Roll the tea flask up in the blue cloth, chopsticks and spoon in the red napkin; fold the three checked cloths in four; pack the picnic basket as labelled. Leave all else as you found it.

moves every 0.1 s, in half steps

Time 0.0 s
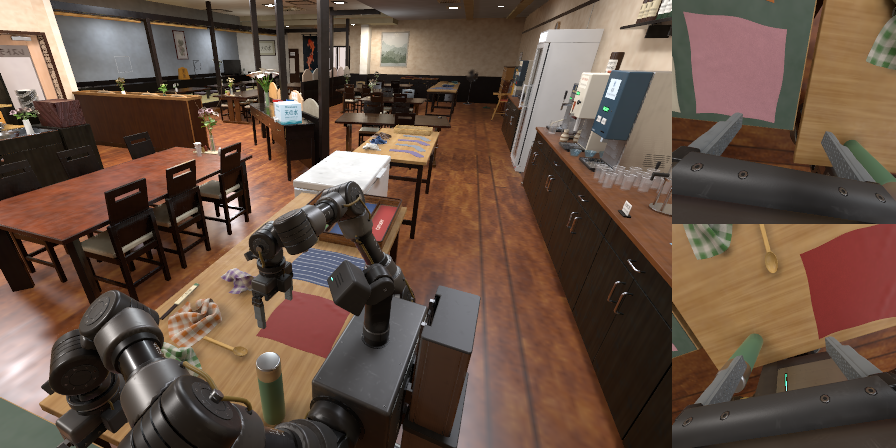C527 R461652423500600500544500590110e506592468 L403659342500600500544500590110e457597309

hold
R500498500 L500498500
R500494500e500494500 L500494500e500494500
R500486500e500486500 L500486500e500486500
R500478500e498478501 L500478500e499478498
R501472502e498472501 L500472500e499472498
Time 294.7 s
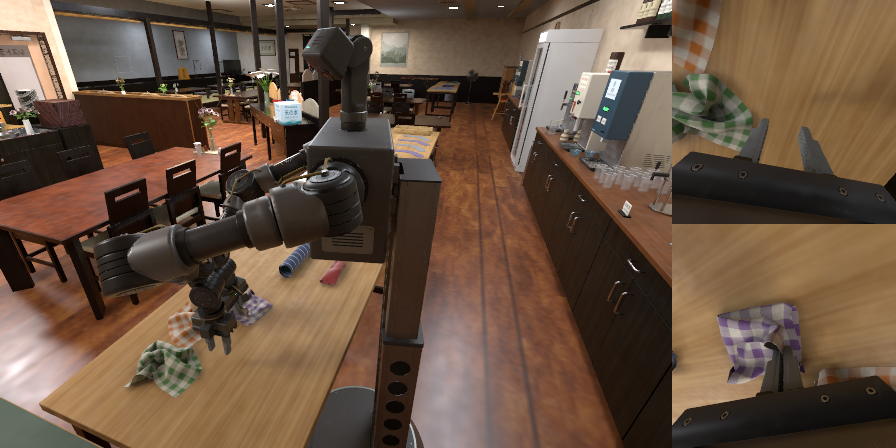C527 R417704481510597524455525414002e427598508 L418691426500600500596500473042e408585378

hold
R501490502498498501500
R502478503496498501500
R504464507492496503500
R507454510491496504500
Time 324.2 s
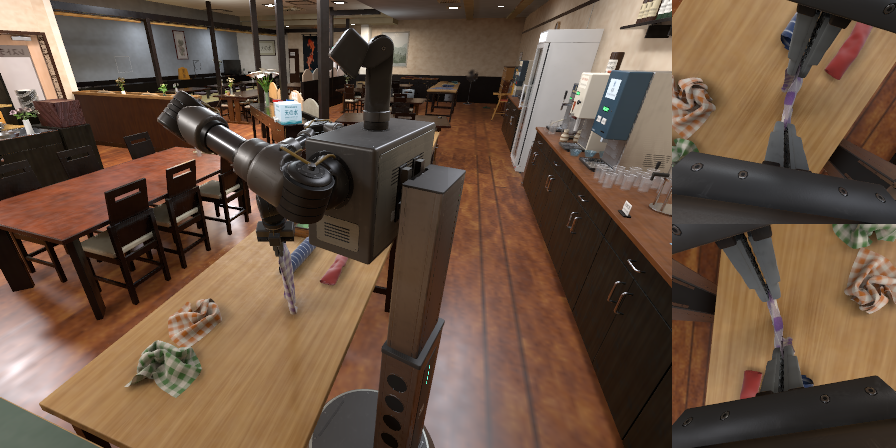C527 R453646505501595470400500498003e484568577 L454646485500596529600500502004e410535461

R445502511500502500500 L446500510e443526423
R447502512501504502500 L445500511500502500500e445534419
R447500512 L444500514500502500500e453532423
R446500513 L443502512
R445500511500502500500 L444502509500502500500
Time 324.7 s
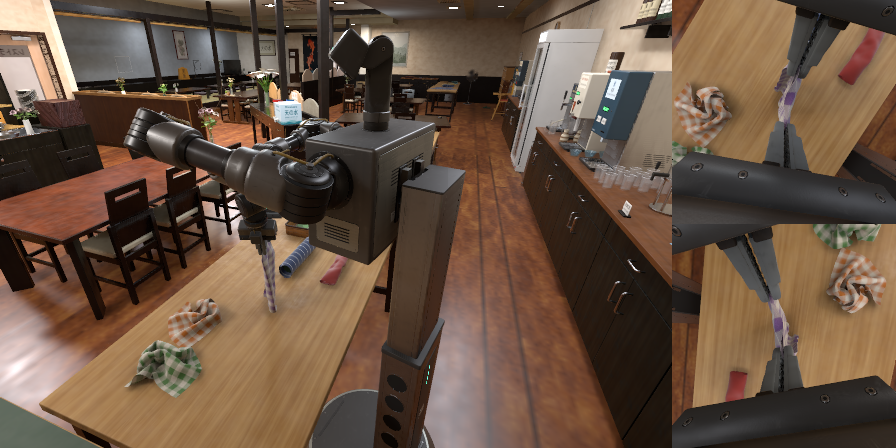C527 R439647507500596470400500500003e480567572 L439646488500596529600500500004e398542442

R445500511500504500500 L442502508500502500500
R446500510 L444502509500502500500e477516445
R446500510 L445502508500502500500e478526447
R449500510501502502500 L447504507500502500500
R462504509 L458506506
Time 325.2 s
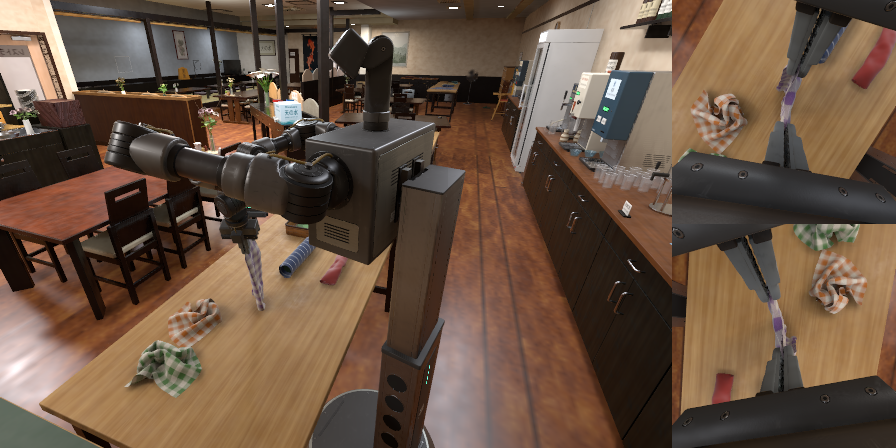C527 R426647509499595470400500502003e475565565 L425647489501596529600500498004e394546429

R480508506 L478510503500502500500
R502514503500502500500 L501514502
R518518502 L516516499
R527520501 L526516499
R529518500 L528516498
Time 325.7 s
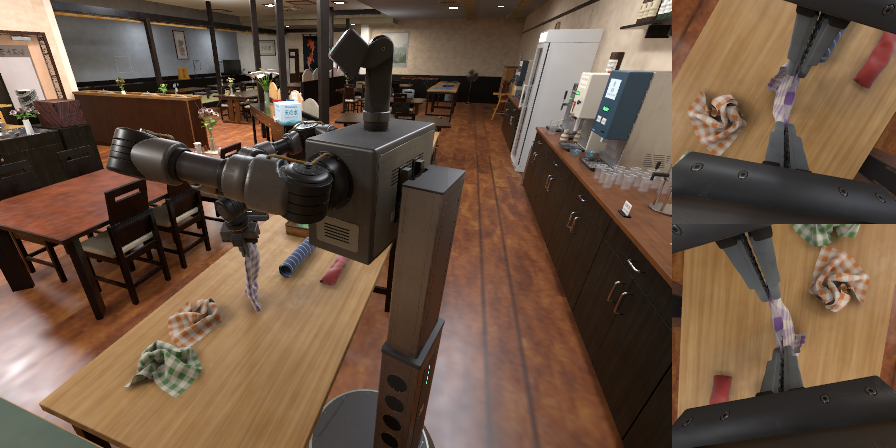C527 R428651510499595470400500503003e475568565 L427651490501596529600500497004e393549430

R529516500 L528518498
R529514500 L528516498
R529514500 L530514499
R530516499 L532516497
R533520499 L533520499
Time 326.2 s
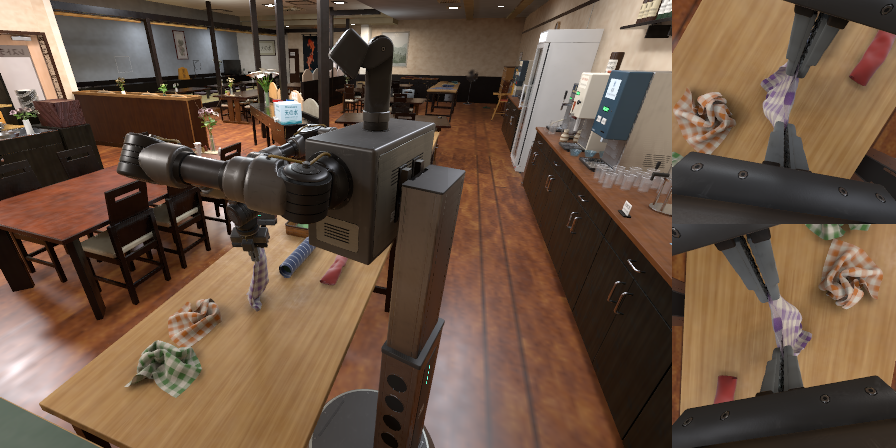C527 R435655509499595470400500503003e478572569 L435655490501596529600500497004e394553435

R538526499 L536526500
R540534499 L539534500
R542540501e518524516 L542540498
R543544500 L544540497
R544542501 L545540498e518540541
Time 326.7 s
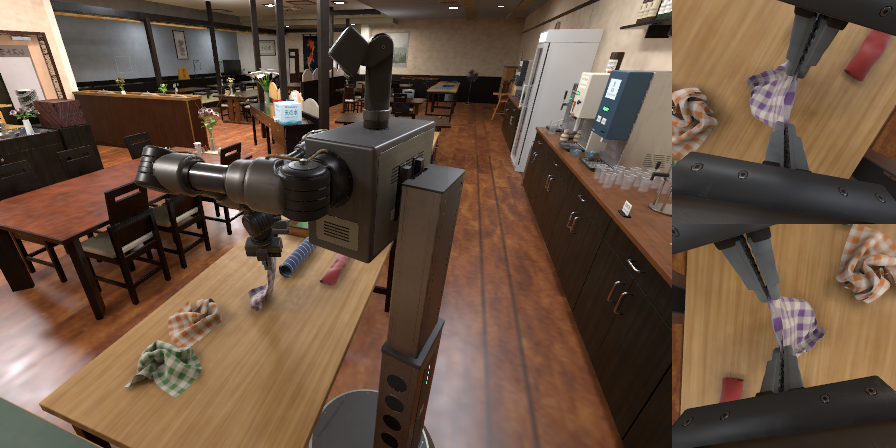C527 R445665509499595470400500503003e483578574 L445664490501596529600500497004e397562444

R546542500 L545542498e521542541
R546542500 L545542498
R546540500 L545540496
R545542498 L546542493e520572515
R540542499 L544542494e520574511
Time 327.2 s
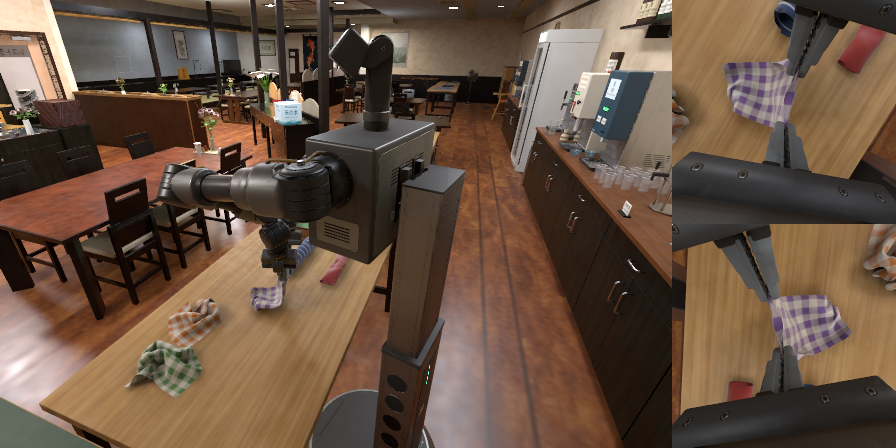C527 R456674509499595470400500503003e489587577 L456674489501596529600500497004e402576453

R540544499 L543544495e525564515
R540542499 L540546495e526554521
R542542501 L538544496e526552516
R543544500 L539544497e526562506
R540542499 L539542497e527568496
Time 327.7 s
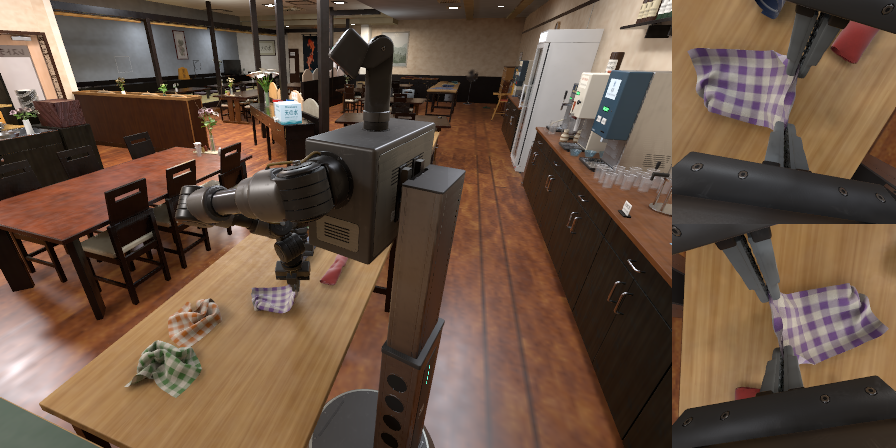C527 R467687509499595470400500503003e494596579 L467686489501596529600500497004e408591456

R540542499 L541544496e529566497
R538542499 L540544495e531556503
R540542499 L541544496e533548506
R542544501 L539542497e532546505
R540538502 L536538500e529552493
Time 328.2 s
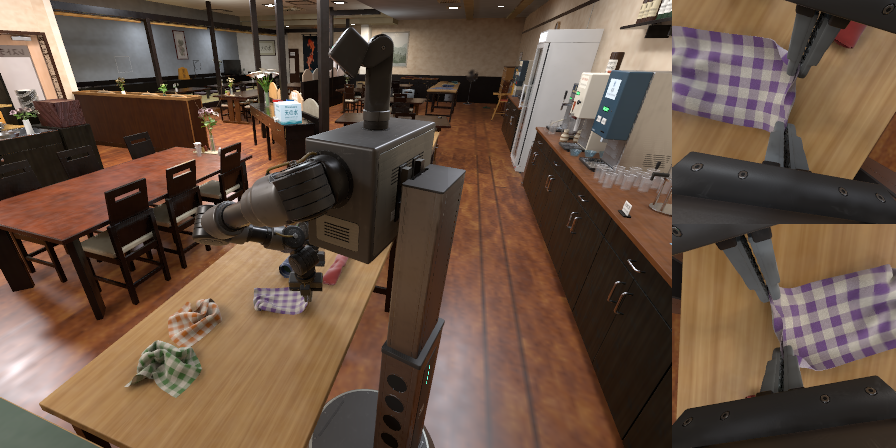C527 R477696508499595470400500503003e501605580 L476696489501596529600500497004e416606457

R539536500 L537536497e529558483
R533530499 L533530495e527548486
R530526499 L531526496
R530524499 L529524497
R530524499 L528524498
